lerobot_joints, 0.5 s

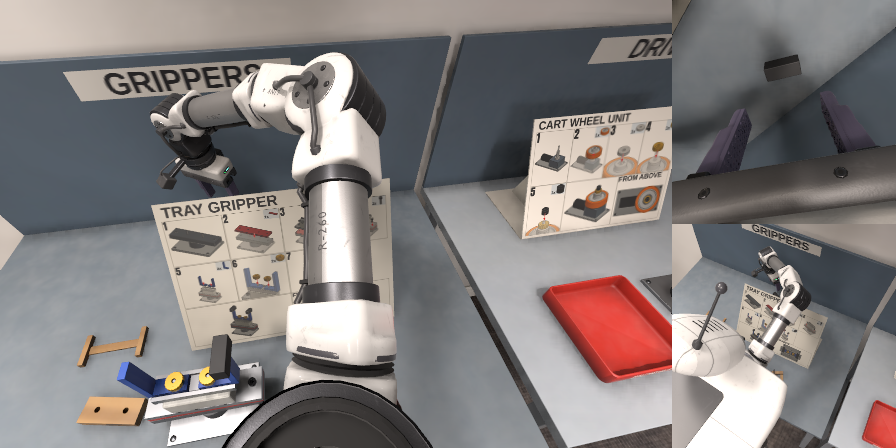R joints 10 117 -119 81 -67 68 -92, 814 229 131, 15 -8 -98, 44 90 0, 66. Torso joints 684. Base. Camera 249 -6 625, 67 -5 -74, -7 -100 0
{"j1.pos": 10.1, "j2.pos": 116.8, "j3.pos": -119.1, "j4.pos": 81.0, "j5.pos": -67.3, "j6.pos": 68.3, "j7.pos": -92.5, "grip.pos": 60, "t1.pos": 684.0, "forward.pos": 0.0, "left.pos": 0.0, "turn_left.pos": 0.0}

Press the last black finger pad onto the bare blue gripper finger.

{"j1.pos": 11.4, "j2.pos": 106.8, "j3.pos": -116.3, "j4.pos": 79.7, "j5.pos": -77.9, "j6.pos": 68.1, "j7.pos": -90.3, "grip.pos": 60, "t1.pos": 684.2, "forward.pos": -0.2, "left.pos": -0.3, "turn_left.pos": 0.0}
